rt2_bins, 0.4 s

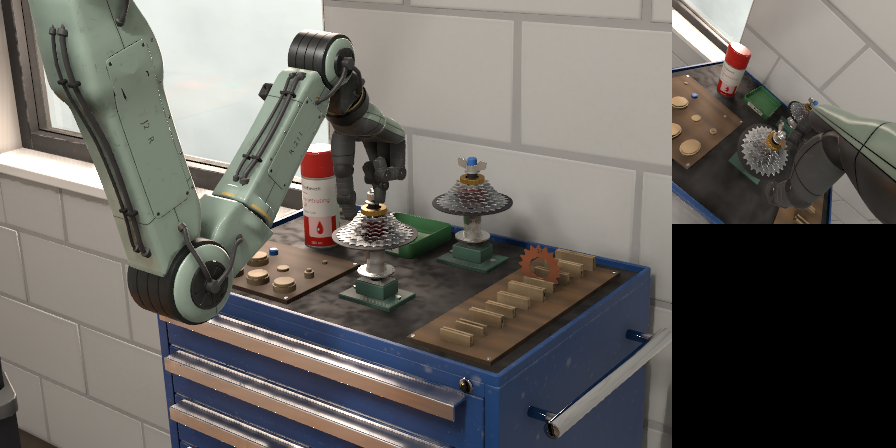R 511 216 169, 0 0 -100, 87 50 0, 39, tips 19 16 148, 19 96 150, 8 53 90, -13 48 79. Base. Camera -190 -1109 656, 42 85 -33, 89 -45 -5

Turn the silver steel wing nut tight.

0 116 142 128 128 128 128 174 128 128 128 128 127 128 128 128 128 128 128 128 128 128 128
